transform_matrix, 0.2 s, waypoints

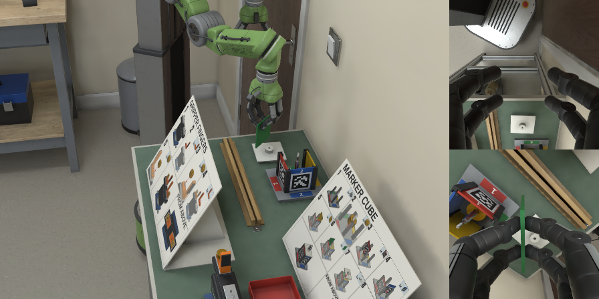R 370 -410 994, 0 0 -100, -96 28 0, 0, tips 19 -8 146, 18 6 146, -18 5 146, -18 -8 146. L 227 -37 1041, 0 0 -100, 88 47 0, 49, tips 18 33 146, 18 -33 146, -18 -33 146, -18 33 146. Base. Camera 697 -1882 2025, -23 76 -60, 95 30 2
right matrix: -0.283 -0.959 -0.002 0.370 -0.959 0.283 0.002 -0.410 -0.001 0.003 -1.000 0.994; gripper: 0.000; thumb: 0.019 -0.008 0.146; index: 0.018 0.006 0.146; middle: -0.018 0.005 0.146; ring: -0.018 -0.008 0.146
left matrix: -0.470 0.883 0.000 0.227 0.883 0.470 -0.001 -0.037 -0.001 0.000 -1.000 1.041; gripper: 0.049; thumb: 0.018 0.033 0.146; index: 0.018 -0.033 0.146; middle: -0.018 -0.033 0.146; ring: -0.018 0.033 0.146
base: 0.000 0.000 0.000

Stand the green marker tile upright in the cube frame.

right matrix: -0.544 -0.839 0.001 0.410 -0.839 0.544 0.002 -0.405 -0.003 0.000 -1.000 0.993; thumb: 0.019 0.013 0.134; index: 0.018 -0.023 0.128; middle: -0.018 -0.024 0.127; ring: -0.018 0.021 0.128
left matrix: -0.478 0.879 0.002 0.227 0.879 0.478 0.004 -0.036 0.003 0.003 -1.000 1.041
base: -0.001 0.000 0.000
